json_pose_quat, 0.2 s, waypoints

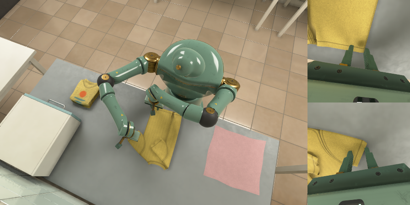R 620 -179 25, -1 1 -100, 5 -100 -1, 32. L 395 -123 34, -1 0 -100, 5 -100 0, 29. Base. Camera 760 42 1060, -35 -17 -92, -39 92 -2
{"right": {"position": [0.620, -0.179, 0.025], "rotation": [0.005, -1.000, -0.023, 0.004], "gripper": 0.032}, "left": {"position": [0.395, -0.123, 0.034], "rotation": [0.001, -1.000, -0.026, 0.003], "gripper": 0.029}, "base": [0.000, 0.000, 0.000]}

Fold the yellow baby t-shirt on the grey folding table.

{"right": {"position": [0.622, -0.180, 0.013], "rotation": [0.005, -0.999, -0.036, 0.000]}, "left": {"position": [0.397, -0.131, 0.016], "rotation": [0.001, -0.999, -0.034, 0.003]}}
